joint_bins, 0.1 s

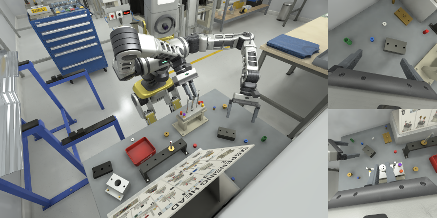R joints 136 11 -104 135 -96 78 125, 334 -17 206, 67 -1 -74, -1 -100 0, 19. L joints 94 55 -102 105 -87 46 -5, 509 158 84, 35 -46 -82, -80 -60 0, 109. Torso joints 338. Base. Camera 722 -428 714, -58 36 -73, 57 82 -5

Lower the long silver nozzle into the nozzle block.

127 127 127 128 126 128 130 0 128 128 128 128 128 128 128 252 128 128 128 128
